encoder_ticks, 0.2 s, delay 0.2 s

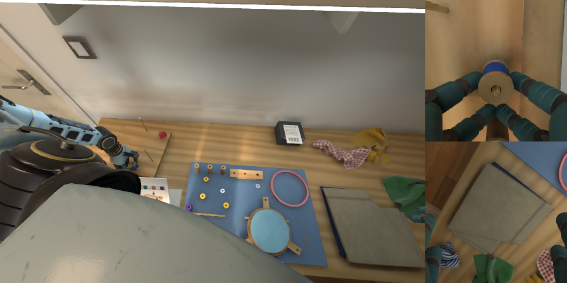R joints 85 94 -86 113 90 -88 -41, 378 -439 323, 0 0 -100, 50 87 0, 112, tips 19 -66 131, 19 66 131, -19 66 131, -19 -66 131. L joints 34 96 -97 99 83 -27 24, 205 525 57, 0 0 -100, -96 -29 0, 22, tips 19 18 131, 19 -19 131, -19 -7 131, -19 7 130. Torso joints 843. Base. Head 29 57. Camera 113 34 749, 47 26 -84, 48 -88 0
3012,3118,1066,3332,3070,1045,1577,112,19,-66,131,19,66,131,-19,66,131,-19,-66,131,2431,3142,945,3175,2993,1742,2317,22,19,18,131,19,-19,131,-19,-7,131,-19,7,130,843,0,0,2048,2374,2700

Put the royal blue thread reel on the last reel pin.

3012,3119,1066,3332,3070,1045,1577,112,19,-66,131,19,66,131,-19,66,131,-19,-66,131,2431,3142,945,3176,2992,1743,2317,44,19,30,131,19,-31,131,-19,-25,131,-19,26,131,843,0,0,2048,2374,2699
